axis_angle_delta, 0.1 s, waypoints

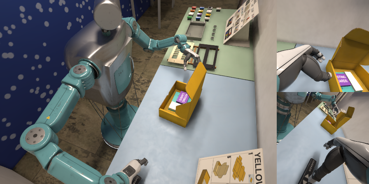R 417 -477 859, 0 1 -100, 30 95 1, 96, tips 15 -16 122, 21 109 123, 4 109 124. L 517 180 915, 5 -85 -52, -100 -6 0, 50, tips 15 -14 124, 21 -79 126, 4 -79 125. Base. Camera 577 -598 1590, -33 57 -75, 91 39 -11

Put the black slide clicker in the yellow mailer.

right position: -0.5 -4.1 -3.1; rotation: 0.08 -0.01 1.00 5.2; thumb: 0.0 0.0 0.0; index: 0.0 -0.1 0.0
left position: 0.0 0.0 0.0; rotation: -0.34 0.17 -0.92 0.4; thumb: 0.0 0.0 0.0; index: 0.0 0.1 -0.1; middle: 0.1 0.0 0.0
base: 0.0 0.0 0.0
